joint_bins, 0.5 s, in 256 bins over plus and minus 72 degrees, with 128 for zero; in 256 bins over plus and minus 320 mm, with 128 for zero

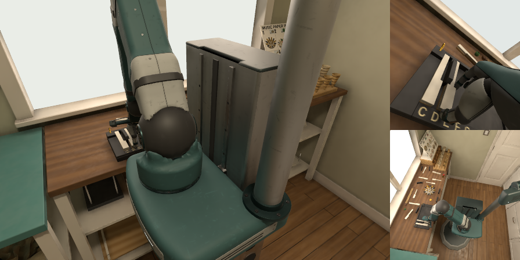R joints 96 33 139 -28 6, 34 -418 44, 7 0 -100, -19 -98 -1, 31, tips 15 15 124, 15 77 125, 6 45 63. Torso joints 648. Base. Camera 208 358 574, -43 -73 -54, -86 51 0

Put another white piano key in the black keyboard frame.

126 129 128 128 130 45 127 123 129 128 133 129 128 128 128 128 128 128 128
